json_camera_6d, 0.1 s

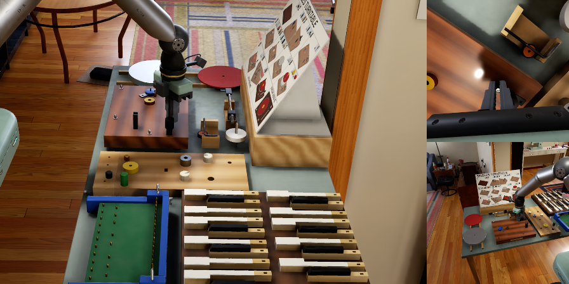R -112 -68 1755, -5 86 51, 65 42 -63, 7. Base. Camera 1673, 5 -86 -51
{"arm": {"position": [-0.112, -0.068, 1.755], "rotation": [0.756, -0.303, 0.580, 0.652, 0.419, -0.632], "gripper": 0.007}, "base": [0.000, 0.000, 0.000]}

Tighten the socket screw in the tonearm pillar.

{"arm": {"position": [-0.111, -0.068, 1.754], "rotation": [0.862, -0.225, 0.454, 0.504, 0.463, -0.729], "gripper": 0.000}, "base": [0.000, 0.000, 0.000]}
